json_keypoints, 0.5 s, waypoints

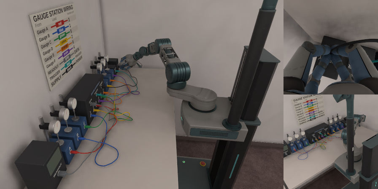R 654 -548 912, 78 -17 -60, 44 83 34, 5, tips 0 -13 156, 13 0 157, 0 11 155, -10 0 155. Base. Camera 286 957 1566, 11 -85 -52, -99 -13 0
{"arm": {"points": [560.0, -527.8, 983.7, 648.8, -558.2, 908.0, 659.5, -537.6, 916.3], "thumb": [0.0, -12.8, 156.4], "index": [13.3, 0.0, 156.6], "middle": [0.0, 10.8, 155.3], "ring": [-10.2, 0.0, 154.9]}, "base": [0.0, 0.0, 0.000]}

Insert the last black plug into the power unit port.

{"arm": {"points": [556.0, -528.5, 983.2, 635.9, -576.5, 900.4, 665.0, -520.2, 923.2], "thumb": [0.0, -32.3, 157.3], "index": [33.1, 0.0, 157.7], "middle": [0.0, 32.3, 157.3], "ring": [-32.8, 0.0, 157.0]}, "base": [0.5, 0.0, 0.004]}
